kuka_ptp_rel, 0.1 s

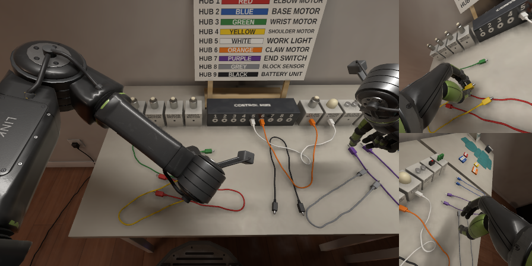R joints 114 73 -119 120 -114 107 -46, 383 -431 144, 3 0 -100, 0 -100 -1, 22, tips 15 28 124, 24 65 125, 6 66 125, -10 41 66, -21 39 59. L joints 95 7 -114 127 -124 97 -33, 338 10 58, 1 -4 -100, -93 -36 0, 7, tips 16 -36 124, 24 -59 125, 6 -59 125, -10 -40 58, -21 -40 52. Torso joints 388. Base. Head 0 52. Camera 97 -2 550, 62 0 -79, 0 -100 0

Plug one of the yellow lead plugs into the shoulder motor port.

R: PTP_REL {A1 0.01, A2 -0.07, A3 0.02, A4 -0.01, A5 0.05, A6 0.04, A7 0.04}
R: GRIP(22.4)
L: PTP_REL {A1 1.54, A2 1.32, A3 3.16, A4 -0.24, A5 4.95, A6 2.40, A7 2.92}
L: GRIP(0.0)
L: SET_thumb({thumb_x 0.0, thumb_y -3.0, thumb_z -1.0})
L: SET_index({index_x -0.5, index_y 1.0, index_z -1.1})
L: SET_middle({middle_x -0.5, middle_y 2.6, middle_z -1.7})
